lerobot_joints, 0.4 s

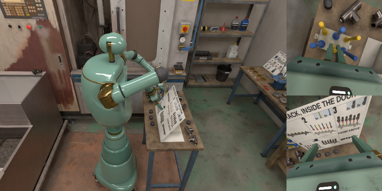R joints 116 -9 -126 118 -139 78 -66, 370 29 1125, 57 0 -82, 0 -100 0, 110. L joints 50 69 -83 92 -141 46 -143, 451 450 953, 42 6 -91, 13 -99 0, 11. Torso joints 503. Base. Camera 188 -1011 1991, 3 80 -61, 100 -2 3
{"right_j1.pos": 115.9, "right_j2.pos": -9.1, "right_j3.pos": -125.7, "right_j4.pos": 117.7, "right_j5.pos": -139.1, "right_j6.pos": 78.4, "right_j7.pos": -66.2, "right_grip.pos": 100, "left_j1.pos": 50.3, "left_j2.pos": 69.3, "left_j3.pos": -83.4, "left_j4.pos": 92.3, "left_j5.pos": -141.2, "left_j6.pos": 46.5, "left_j7.pos": -143.0, "left_grip.pos": 10, "t1.pos": 502.6, "forward.pos": 0.0, "left.pos": 0.0, "turn_left.pos": 0.0}

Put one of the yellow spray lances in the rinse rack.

{"right_j1.pos": 115.9, "right_j2.pos": -9.1, "right_j3.pos": -125.7, "right_j4.pos": 117.7, "right_j5.pos": -139.1, "right_j6.pos": 78.4, "right_j7.pos": -66.2, "right_grip.pos": 100, "left_j1.pos": 52.2, "left_j2.pos": 71.3, "left_j3.pos": -83.0, "left_j4.pos": 95.1, "left_j5.pos": -140.3, "left_j6.pos": 49.2, "left_j7.pos": -144.7, "left_grip.pos": 0, "t1.pos": 502.6, "forward.pos": 0.0, "left.pos": 0.0, "turn_left.pos": 0.0}
